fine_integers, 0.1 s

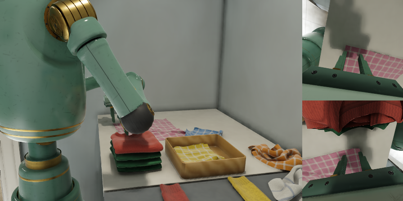R 311 -117 833, 1 4 -100, -96 28 0, 36. L 378 111 831, 9 0 -100, 95 -28 8, 36. Base. Camera -233 -977 1222, 58 78 -24, 81 -59 1
31117,-11668,83254,-18603,24904,423,3577,37762,11066,83056,24765,18481,1137,3565,0,0,0

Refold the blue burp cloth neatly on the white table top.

30360,-11345,83732,-18613,24925,422,3577,36876,11012,83752,24604,18360,1563,3565,14,12,-1
